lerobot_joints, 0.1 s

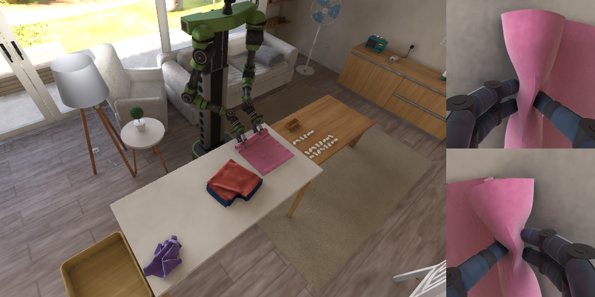R joints -32 -25 107 -63 -35 -108, 422 -131 811, 47 -1 -88, -88 3 -47, 12, tips 0 -21 146, 12 9 147, -12 8 148. L joints -43 -21 104 -66 -44 -102, 417 49 811, 47 0 -88, 88 0 47, 11, tips 0 19 146, 12 -9 147, -12 -8 148. Torso joints 672. Base. Camera 1259 -1083 2140, -49 45 -75, 63 78 5
{"right_j1.pos": -31.5, "right_j2.pos": -25.2, "right_j3.pos": 106.9, "right_j4.pos": -63.1, "right_j5.pos": -35.2, "right_j6.pos": -108.4, "right_grip.pos": 10, "right_thumb_x.pos": 0.0, "right_thumb_y.pos": -21.2, "right_thumb_z.pos": 146.3, "right_index_x.pos": 11.5, "right_index_y.pos": 8.6, "right_index_z.pos": 147.2, "right_middle_x.pos": -11.5, "right_middle_y.pos": 7.6, "right_middle_z.pos": 147.8, "left_j1.pos": -42.9, "left_j2.pos": -21.2, "left_j3.pos": 103.9, "left_j4.pos": -65.6, "left_j5.pos": -43.7, "left_j6.pos": -102.1, "left_grip.pos": 9, "left_thumb_x.pos": 0.0, "left_thumb_y.pos": 19.4, "left_thumb_z.pos": 146.2, "left_index_x.pos": 11.5, "left_index_y.pos": -9.3, "left_index_z.pos": 147.2, "left_middle_x.pos": -11.5, "left_middle_y.pos": -8.3, "left_middle_z.pos": 147.6, "t1.pos": 671.7, "forward.pos": 0.0, "left.pos": 0.0, "turn_left.pos": 0.0}

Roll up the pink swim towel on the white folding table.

{"right_j1.pos": -29.7, "right_j2.pos": -24.2, "right_j3.pos": 108.1, "right_j4.pos": -53.1, "right_j5.pos": -36.5, "right_j6.pos": -118.3, "right_grip.pos": 0, "right_thumb_x.pos": 0.0, "right_thumb_y.pos": -12.3, "right_thumb_z.pos": 143.7, "right_index_x.pos": 11.5, "right_index_y.pos": 2.0, "right_index_z.pos": 144.6, "right_middle_x.pos": -11.5, "right_middle_y.pos": 0.6, "right_middle_z.pos": 144.9, "left_j1.pos": -40.9, "left_j2.pos": -20.2, "left_j3.pos": 105.2, "left_j4.pos": -57.1, "left_j5.pos": -44.3, "left_j6.pos": -110.6, "left_grip.pos": 0, "left_thumb_x.pos": 0.0, "left_thumb_y.pos": 10.6, "left_thumb_z.pos": 143.7, "left_index_x.pos": 11.5, "left_index_y.pos": -2.8, "left_index_z.pos": 144.8, "left_middle_x.pos": -11.5, "left_middle_y.pos": -1.4, "left_middle_z.pos": 144.6, "t1.pos": 671.7, "forward.pos": 0.0, "left.pos": 0.1, "turn_left.pos": 0.0}
